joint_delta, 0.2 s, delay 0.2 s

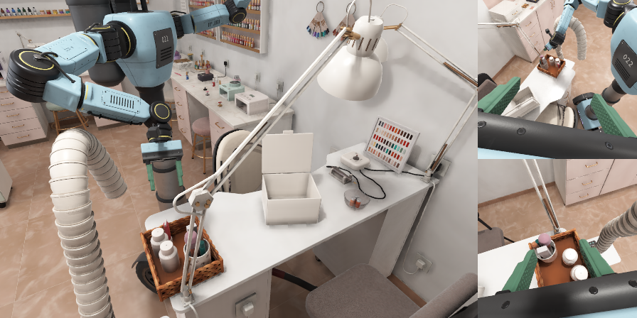R joints 86 83 -122 126 -154 80 113, 345 -503 308, 35 -58 -74, -80 -60 9, 66. L joints 99 42 -51 94 -46 90 -48, 373 112 771, -14 -77 -62, -89 37 -27, 110. Torso joints 541. Camera 726 -1034 773, -25 81 -53, 96 28 -2

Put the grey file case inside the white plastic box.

R390367496377468408642492
